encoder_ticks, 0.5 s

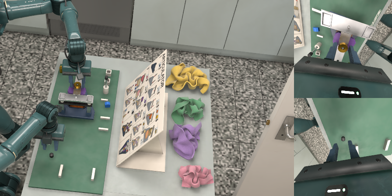R joints 82 57 -84 120 -94 92 -28, 391 -219 73, 0 0 -100, 100 1 0, 32. L joints 94 24 -87 96 -86 94 -12, 450 57 135, 1 1 -100, -100 -8 -1, 37. Torso joints 382. Base. Camera 672 -1226 1543, 4 66 -75, 99 6 10
2982,2691,1093,3410,975,3092,1733,32,3118,2319,1059,3144,1067,3123,1906,37,382,0,0,2048

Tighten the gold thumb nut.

2982,2691,1093,3410,975,3092,1733,32,3119,2319,1059,3143,1068,3123,1920,1,382,0,0,2048
